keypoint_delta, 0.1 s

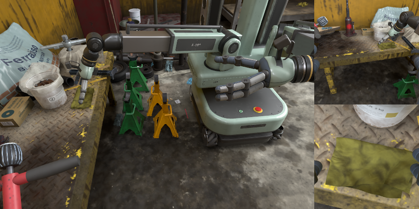R -374 520 669, -48 87 -14, -34 -3 94, 123, tips 0 -71 145, 12 69 147, -12 69 147. L 147 265 388, -96 18 20, 20 0 98, 126, tips 0 75 145, 12 -74 147, -12 -74 147. Camera 1024, -3 68 73, 100 4 0

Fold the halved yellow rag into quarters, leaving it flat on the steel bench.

R496504497512504505487493484t500500500i500499500m500500500 L500500500
